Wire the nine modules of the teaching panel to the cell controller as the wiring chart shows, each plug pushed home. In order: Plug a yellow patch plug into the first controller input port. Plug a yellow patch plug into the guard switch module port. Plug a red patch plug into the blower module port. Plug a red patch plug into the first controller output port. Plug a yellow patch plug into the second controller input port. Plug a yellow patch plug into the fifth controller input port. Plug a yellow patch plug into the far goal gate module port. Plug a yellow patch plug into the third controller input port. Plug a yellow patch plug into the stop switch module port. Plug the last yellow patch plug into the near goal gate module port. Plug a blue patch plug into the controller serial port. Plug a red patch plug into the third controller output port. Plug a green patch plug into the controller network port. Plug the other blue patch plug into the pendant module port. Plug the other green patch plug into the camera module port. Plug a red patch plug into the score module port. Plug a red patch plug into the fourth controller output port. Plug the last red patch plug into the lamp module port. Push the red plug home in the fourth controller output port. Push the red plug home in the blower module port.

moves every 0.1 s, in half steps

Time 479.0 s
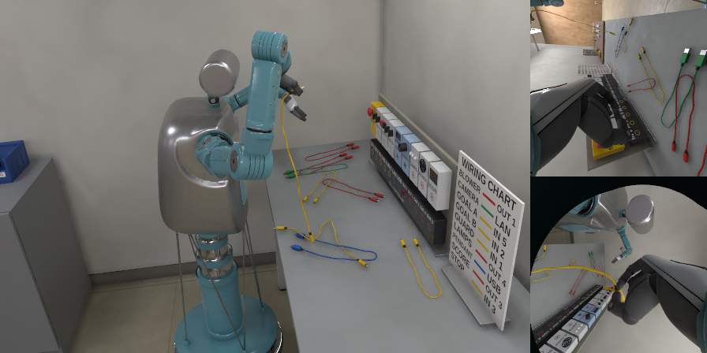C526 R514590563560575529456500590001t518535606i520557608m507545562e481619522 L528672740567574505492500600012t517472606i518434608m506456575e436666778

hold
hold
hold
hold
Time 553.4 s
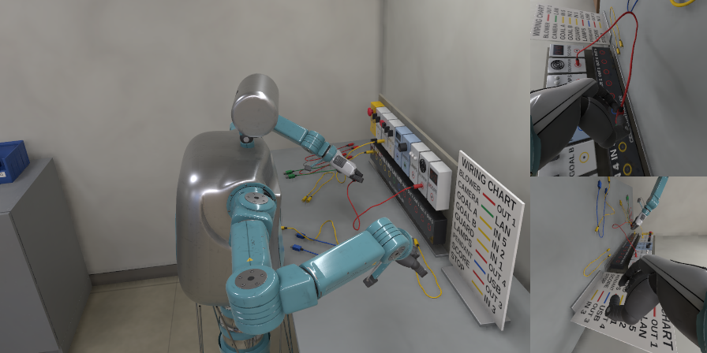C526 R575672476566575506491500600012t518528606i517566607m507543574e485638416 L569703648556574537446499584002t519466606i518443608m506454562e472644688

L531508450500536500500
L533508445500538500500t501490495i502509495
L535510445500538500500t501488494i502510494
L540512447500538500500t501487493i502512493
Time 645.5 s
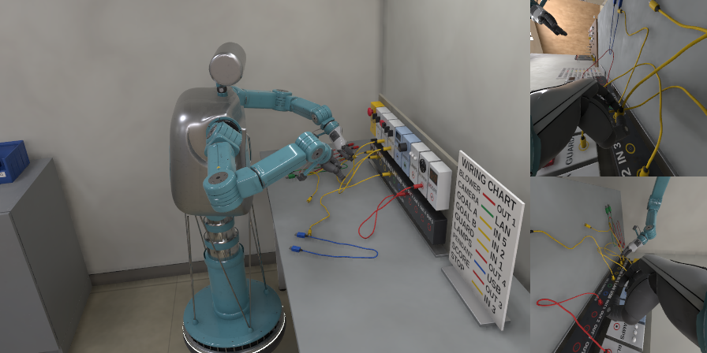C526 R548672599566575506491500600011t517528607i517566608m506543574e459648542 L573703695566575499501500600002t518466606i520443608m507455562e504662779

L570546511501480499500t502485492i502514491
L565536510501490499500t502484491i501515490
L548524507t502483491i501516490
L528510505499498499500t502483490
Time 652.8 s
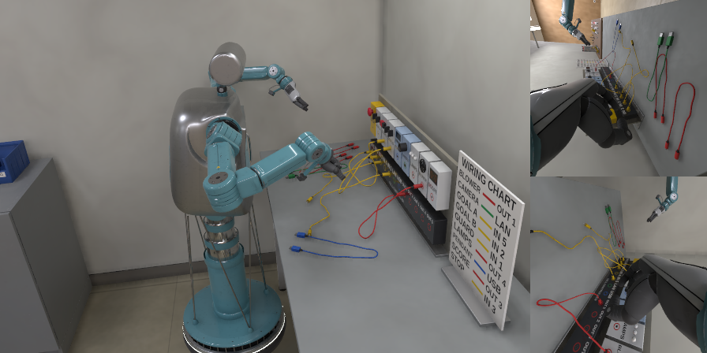C526 R548672599566575506491500600011t517528607i517566608m506543574e459648542 L532672771567574506491499600011t518472606i517434608m507457574e433638812

hold
B501500500
B509503500
B523507500
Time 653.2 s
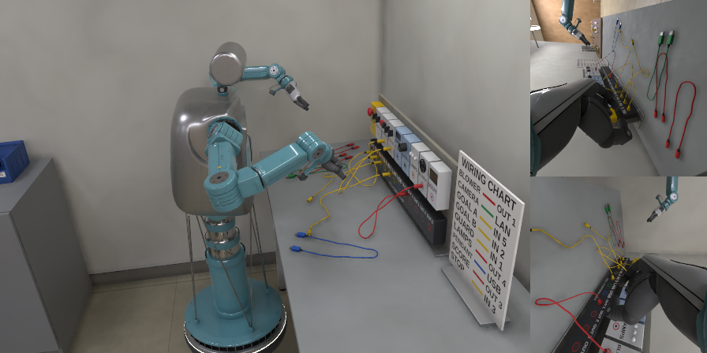C526 R550672600567574506491500600011t517528607i517566608m506543574e460648543 L534671772567574506491499600011t518472606i517434608m507457574e435638813

B534511500
B536512500
B527509500
hold
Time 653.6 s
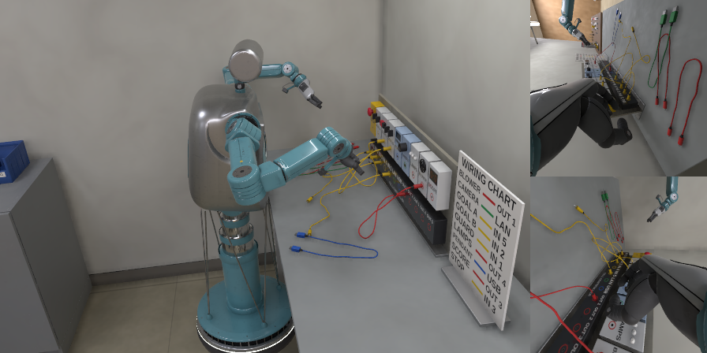C526 R564672606566575506491500600011t517528607i517566608m506543574e474648548 L549672778566575506491500600011t518472606i517434608m507457574e448638818

hold
B500500500
R499502504500492500500
R502506510500484500500
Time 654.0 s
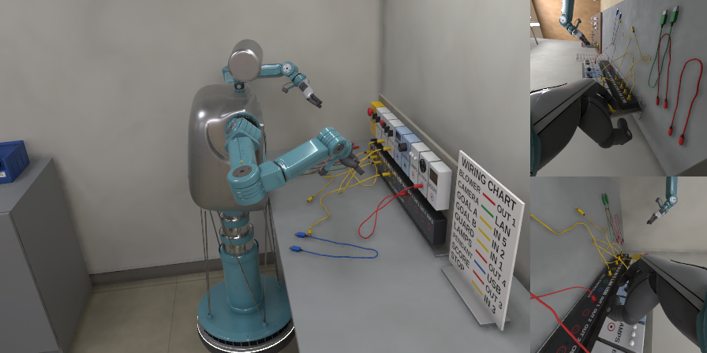C526 R564672607566575509487500599011t517528607i517566608m506543574e475648549 L549672778566574506491499600011t518472606i517434608m507457574e449638819

R492506512500478497500
R486506512501472499500
R489510517500466500500
R491512519500464500500
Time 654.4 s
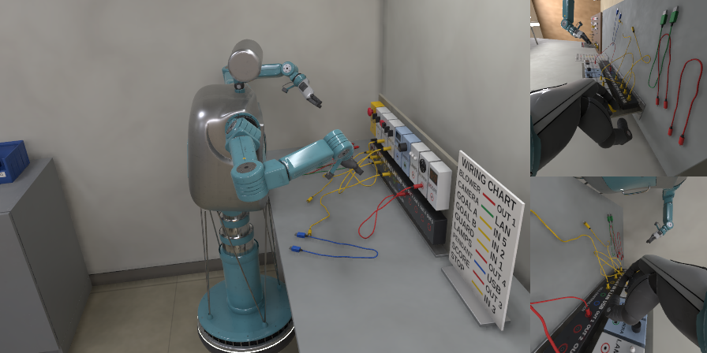C526 R561674610563574523465500594011t517528607i517566608m506543574e477646549 L548672777567574506491499600011t518472606i517434608m507457574e449638819

R489510517500462500500
R489510517500462500500
R489510517500464500500
R488512519499464501500
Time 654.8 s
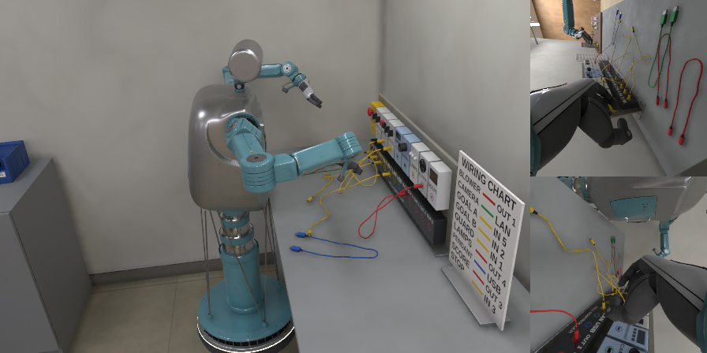C526 R558676615554574540441500581011t517528607i517566608m506543574e484640549 L548672777567574506491499600011t518472606i517434608m507457574e449638819

R488510519499464501500e538480509 Le501500501
R488510519500464500500
R489510517500462500500
R491510519500462500500
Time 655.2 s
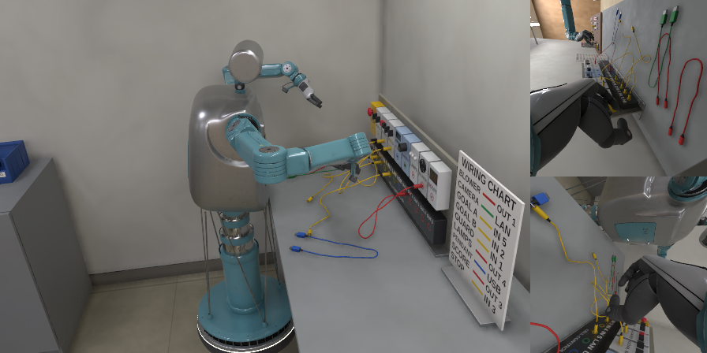C526 R555678619541574553421500561011t517528607i517566608m506543574e492636552 L548671777567574506491499600011t518472606i517434608m507457574e449638819

R488510519500464500500
R488510519500464500500
R489510517500464500500
R489510517499464499500
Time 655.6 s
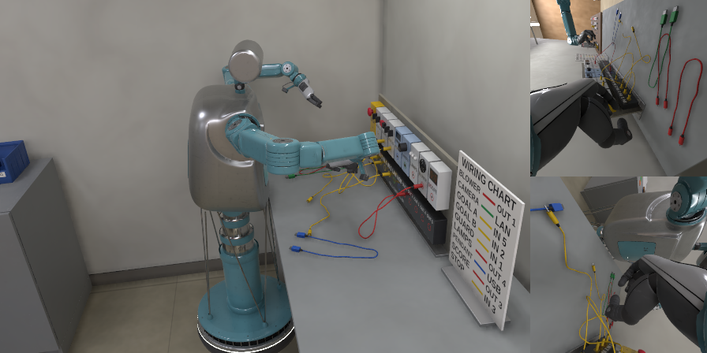C526 R552680623526574562407500538011t517528607i517566608m506543574e501632556 L548672777567574506491499600011t518472606i517434608m507457574e449638819

R488510519499464499500
R488510519499464501500
R488510519499462501500
R489510517500462500500
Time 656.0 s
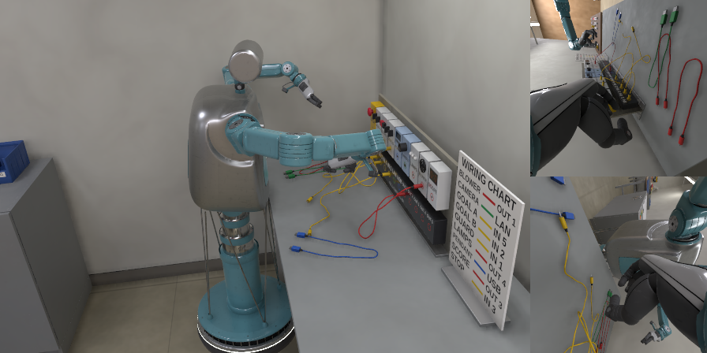C526 R549682628507574567401500511011t517528607i517566608m506543574e510630561 L548672777567574506491499600011t518472606i517434608m507457574e449638819

R489510517500464500500
R489512517500464500500
R489510520500464500500
R489510520500464500500
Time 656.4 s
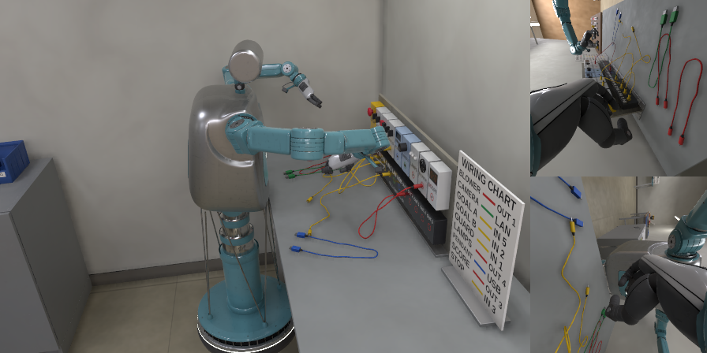C526 R546685632489574566401500484011t517528607i517566608m506543574e519629567 L548672777567574506491499600011t518472606i517434608m507457574e449638819

R488510519499464499500
R488510519499464499500
R489510517500462500500
R489510517500462500500
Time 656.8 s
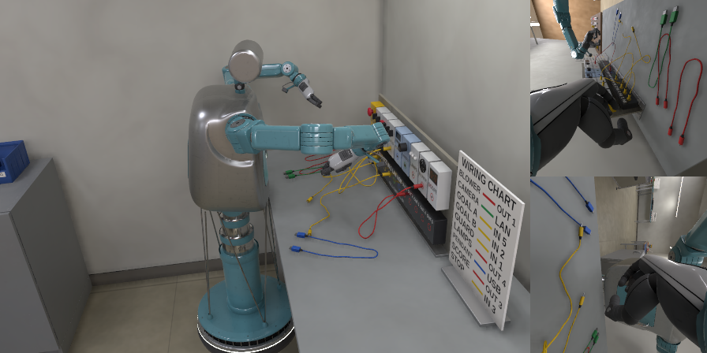C526 R543687635471574561410500457011t517528607i517566608m506543574e526629575 L548672777567574506491499600011t518472606i517434608m507457574e449638819

R488510519500464500500
R488510519500464500500e531488546
R488510519500464500500e528486546
R488510519499464499500
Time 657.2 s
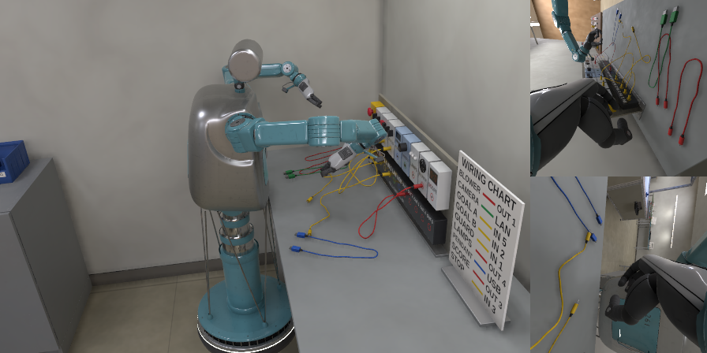C526 R539689639456574551424500434011t517528607i517566608m506543574e533627584 L548672777567574506491499600011t518472606i517434608m507457574e449637819

R488512519500464500500
R489510517500464500500
R489510517500464500500
R488510519500462500500
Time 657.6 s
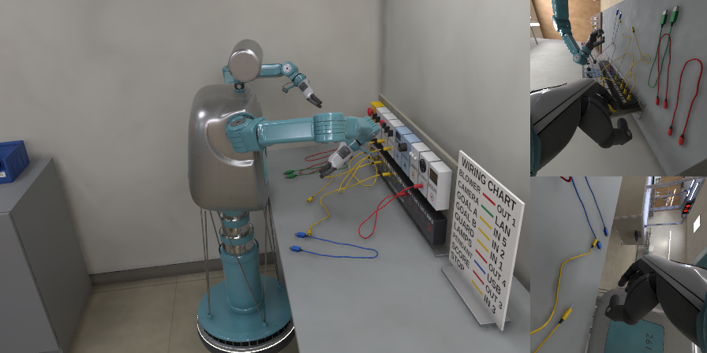C526 R536691642444574537445500416011t517528607i517566608m506543574e538628592 L548672777566574506491499600011t518472606i517434608m507457574e449637819

R488510519500462500500
R488510519499464499500
R488510519499464499500e515496548
R488510519500464500500e513486551
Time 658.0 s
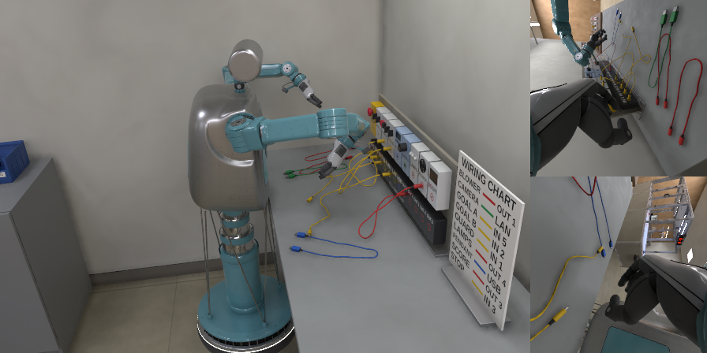C526 R533694646436574520470500404011t517528607i517566608m506543574e541629602 L548672777567574506491499600011t518472606i517434608m507457574e449637819

R489510517500464500500e510480554
R489510517500464500500e508488549
R489508520500464500500e507494545
R488510519500464500500e505492549
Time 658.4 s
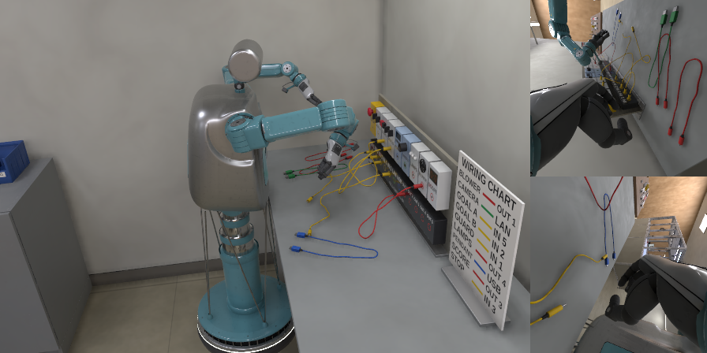C526 R531696649433574502497500400011t517528607i517566608m506543574e543626613 L548672777566574506491499600011t518472606i517434608m507457574e449637819

R488510519500464500500e501482551
R488510519501464499500e500484550
R488510519501462499500
R489510517500462500500
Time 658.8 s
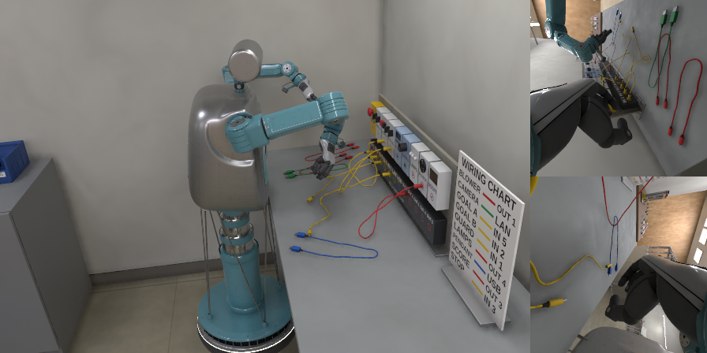C526 R528698652435575484525500403011t517528607i517566608m506543574e544624623 L548672777567574506491499600011t518472606i517434608m507457574e449637819

R489510517500464500500
R488510519500464500500
R488510519500464500500
R488510519500464500500
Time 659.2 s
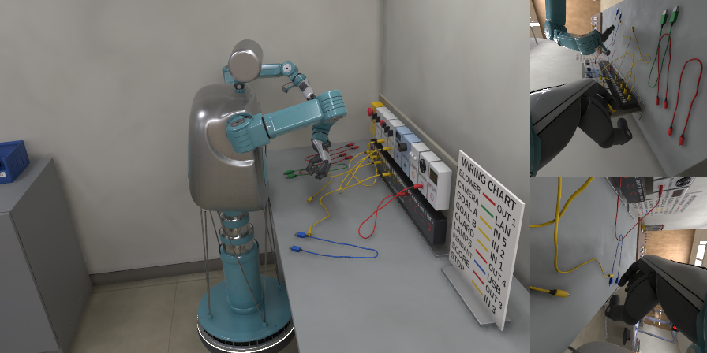C526 R526700655442574467550500413011t517528607i517566608m506543574e543625632 L548672777567574506491499600011t518472606i517434608m507457574e449637819

R488510519500464500500
R488510519500464500500e495510537
R488510519500464500500e499524527
R488514519500464500500e502538521
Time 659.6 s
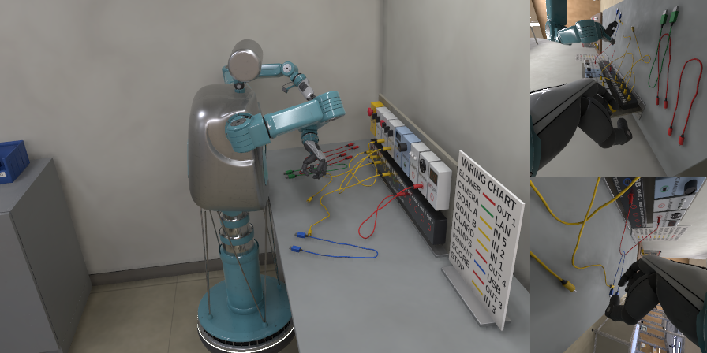C526 R524702659453574452571500430011t517528607i517566608m506543574e543628639 L548672777567574506491499600011t518472606i517434608m507457574e449637819

R488530516500464500500e503556520
R489546514501468499500e500564520
R493554510501480499500e499560516
R499552504500492500500e499548507
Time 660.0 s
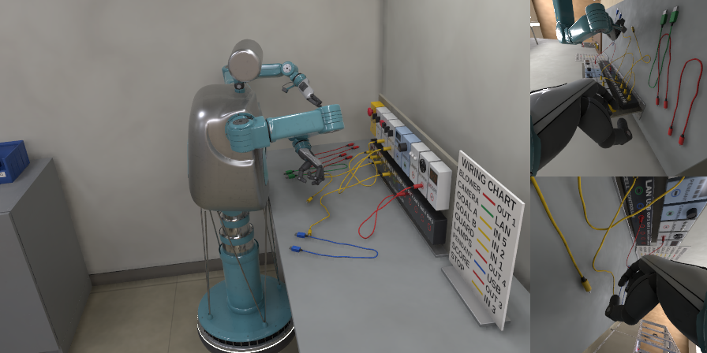C526 R523712661463574444584500445011t517528607i517566608m506543574e543640643 L548672777567574506491499600011t518472606i517434608m507457574e449637819

R500534500e499530504
R500514500e499512501
hold
hold
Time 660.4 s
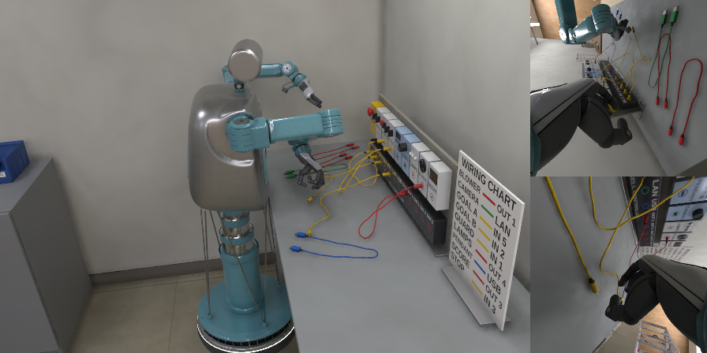C526 R523715661463574444584500445011t517528607i517566608m506543574e543644644 L548671777567574506491499600011t518472606i517434608m507457574e449637819

hold
R501518501500496500500
R502536504e497532506
R502542504500496500500e496542504
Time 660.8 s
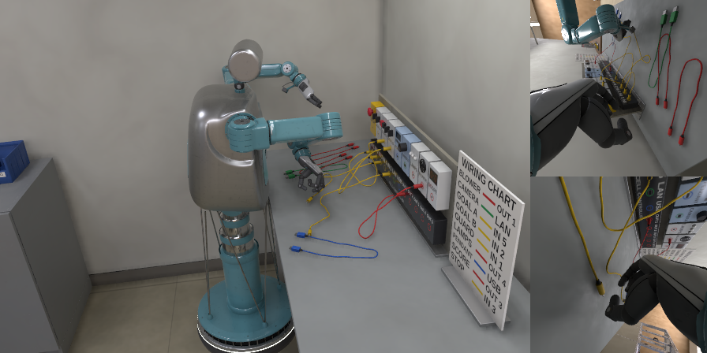C526 R523720662464574443585500447011t517528607i517566608m506543574e542647645 L548672777567574506491499600011t518472606i517434608m507457574e449637819

R503542503e494540503
R501536501e494532500
R500532500e496528499
R500524500e496522499
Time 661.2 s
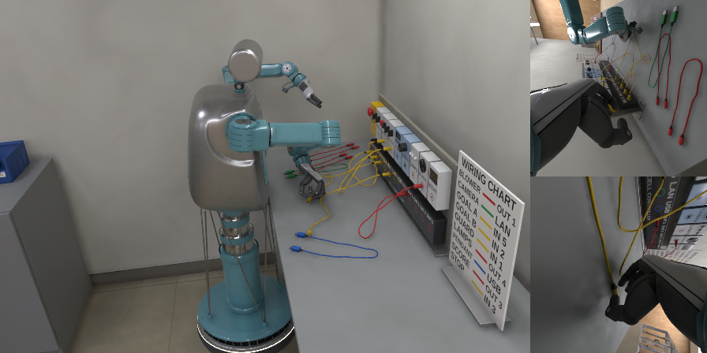C526 R523727662465574443585500448011t517528607i517566608m506543574e541654645 L548672777567574506491499600011t518472606i517434608m507457574e449637819

R500518500e497516500
Re499508499
hold
hold
Rt501503500i501497500
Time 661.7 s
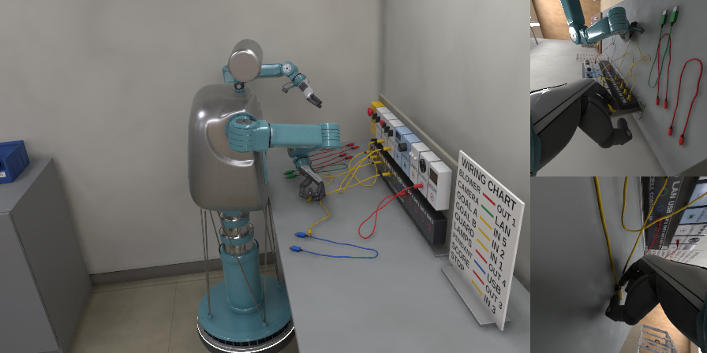C526 R523729662465574443585500448011t517528606i517566608m506543574e541656645 L548672777567574506491499600011t518472606i517434608m507457574e449637819

Rt501505500i501495500
hold
Ri500495500
R497504500i500495500
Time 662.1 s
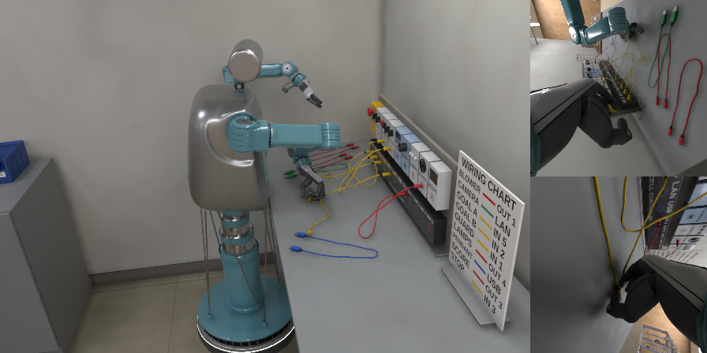C526 R523729662465574443585500448004t517533606i518561608m506543574e541656645 L548672777567574506491499600011t518472606i517434608m507457574e449637819

Rt500501500
Rt500502500i500495500
Rt500503500i500500501
Rt501501499i501498499
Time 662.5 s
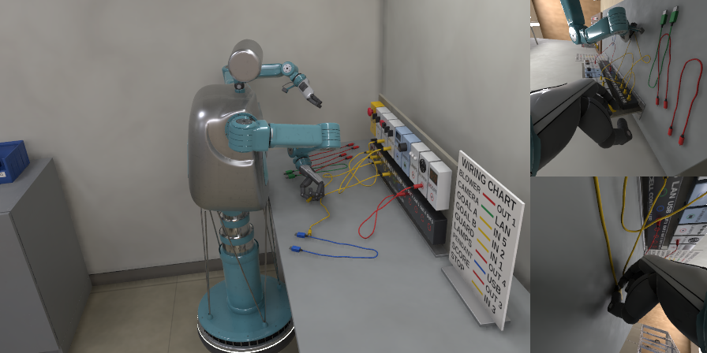C526 R523729662465574443585500448002t517535606i518560608m506543574e541656645 L548672777567574506491499600011t518472606i517434608m507457574e449637819

Rt501507496i501492496m500500497
Rt502512493i503486492
Rt502513493i503486492m501500497
Rt502514492i503485492m501500497
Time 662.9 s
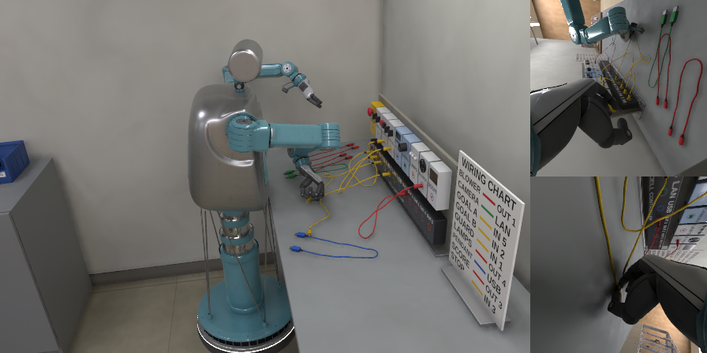C526 R523729662465574443585500448001t518535605i518559607m506543571e541656645 L548672777567574506491499600011t518472606i517434608m507457574e449637819

Rm500500497
Rm500500497
Rm500500497
hold
Rm500500497
hold
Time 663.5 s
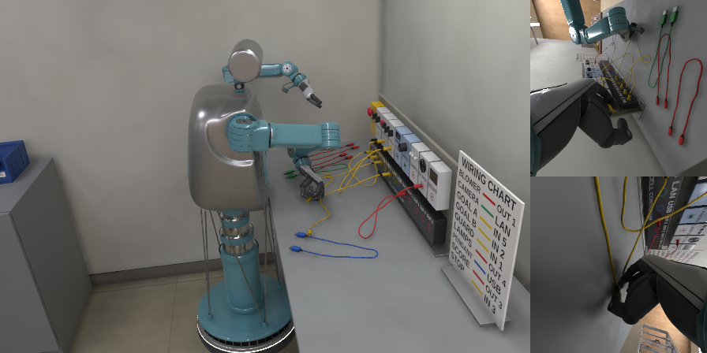C526 R523729662465574443585500448001t518535606i519559607m507543566e541656645 L548672777567574506491499600011t518472606i517434608m507457574e449637819

hold
R500490500m500501498
R500470500e506470503
R500444500t501513493i502487493m500501498e509444503
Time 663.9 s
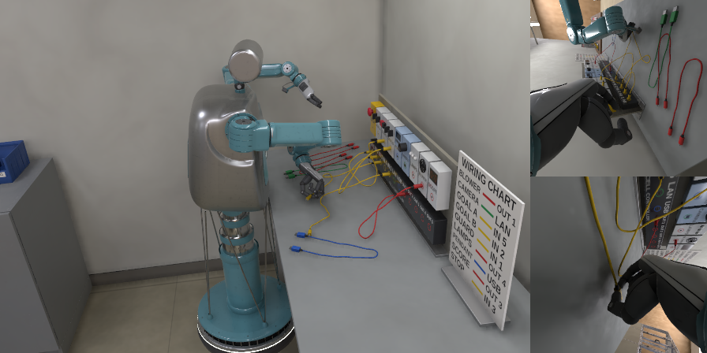C526 R523724662465574443585500448001t518535606i519558608m507544564e542654645 L548672777567574506491499600011t518472606i517434608m507457574e449637819

R499424501500504500500t501509495i502491495m500501498e507432501
R496422507500516500500t500507496i501493496e506432497
R496430513499526501500t501508495i502491495e501442501
R498454517499532501500t501510495i501490494e500466500
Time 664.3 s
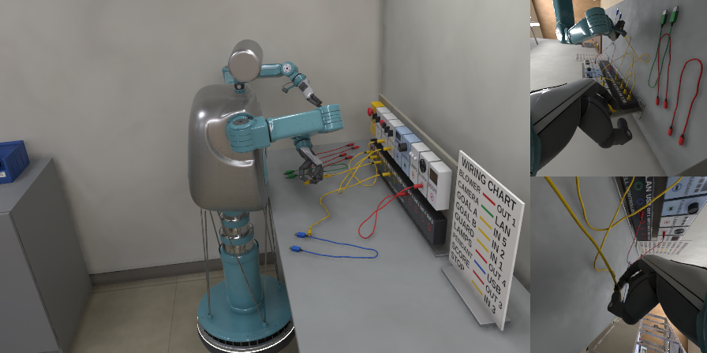C526 R522709664458575448578500437002t518535606i519558608m507545562e543640645 L548672777567574506491499600011t518472606i517434608m507457574e449637819

R498476517500536500500t502512494i502488493m500500501e499488501
R498490517500538500500t501511494i501489494
R498492517499538501500t501506496i501493496m500501500
R498490517499536501500t500506497m500500499
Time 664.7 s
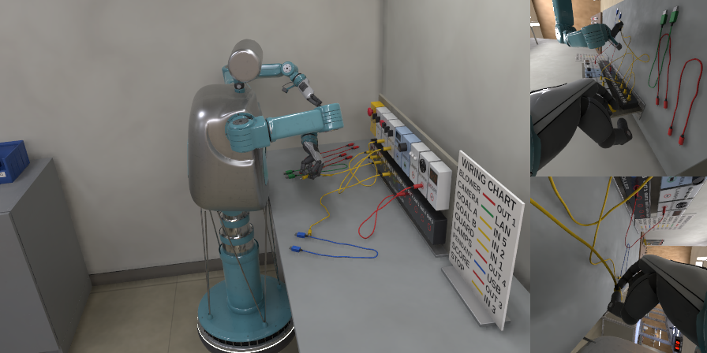C526 R521706668445574462557500418002t518534606i519558608m506546562e543639644 L548672777567574506491499600011t518472606i517434608m507457574e449637819

R498490517500536500500i501494497
R496490518500536500500m500499500
R495492517500538500500
R496492516500538500500
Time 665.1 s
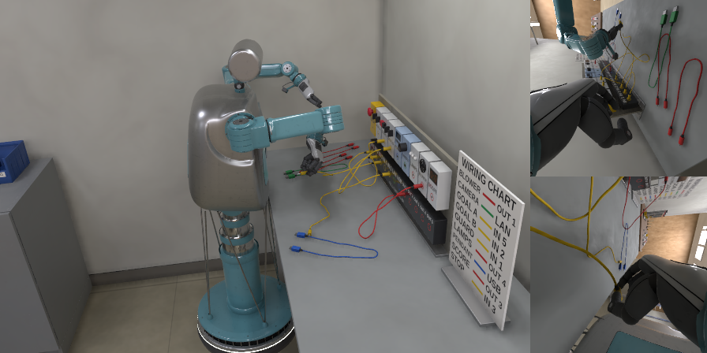C526 R520704673437574478533500405002t518534606i518558608m507545562e543640643 L548672777567574506491499600011t518472606i517434608m507457574e449637819

R498490517500536500500
R498490517500536500500
R498490517500536500500
R498490517500538500500e502486486
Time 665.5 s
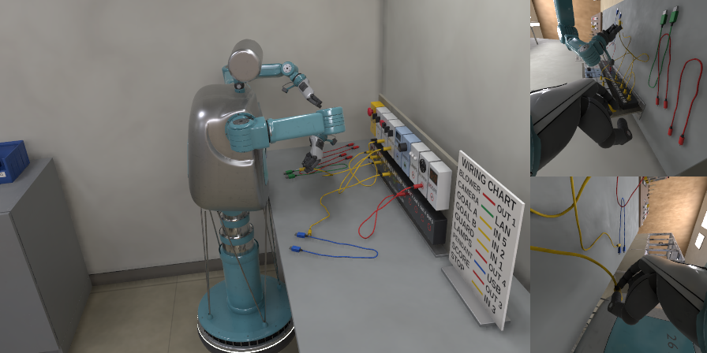C526 R519702677433575496506500400002t518534606i518558608m507545562e544640640 L548672777567574506491499600011t518472606i517434608m507457574e449637819

R498490517501538501500
R498490517501536501500
R498492517500536500500
R500490517500536500500
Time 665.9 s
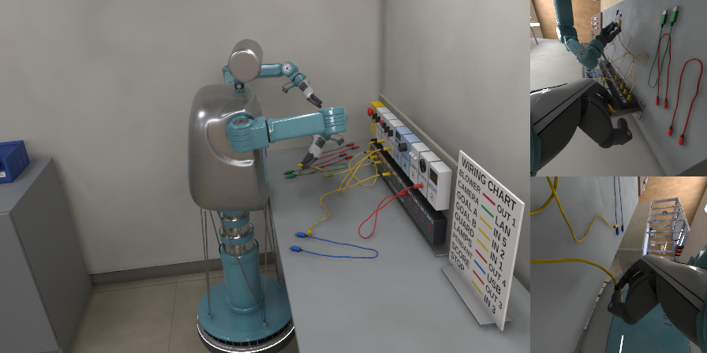C526 R519700682435575514479500402002t518534606i518558608m507545562e545638636 L548672777567574506491499600011t518472606i517434608m507457574e449637819

R502490518500538500500
R502490518500538500500
R503490517500536500500
R505490518501536501500
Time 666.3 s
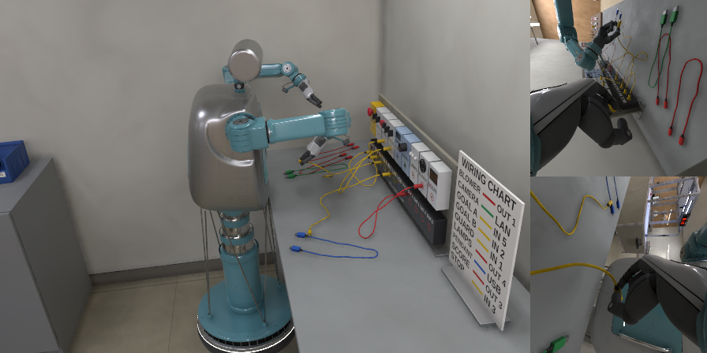C526 R520698686441575531453500412002t518534606i518558608m507545562e545638630 L548672777567574506491499600011t518472606i517434608m507457574e449637819

R506490517501536501500
R506490517500536500500
R508490518500538500500e501488473
R510490518500538500500
